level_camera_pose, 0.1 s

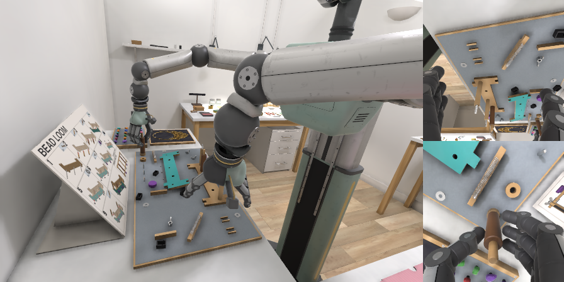R -292 373 873, 1 100 0, -53 0 -85, 23, tips 0 -21 145, 23 20 146, 0 20 146, -23 18 147. L 42 308 422, -4 91 41, -100 0 -8, 126, tips 0 76 145, 23 -74 147, 0 -74 147, -23 -74 147. Camera 456, 3 37 93, 100 -9 0
R427593468501600500447500415023t500500500i500500500m500500500r500500500 L511577356496591541400500492126t500500500i500500500m500500500r500500500

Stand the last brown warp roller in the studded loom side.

R427593468501600500447500415015t500505500i500496500m500496500r500495500
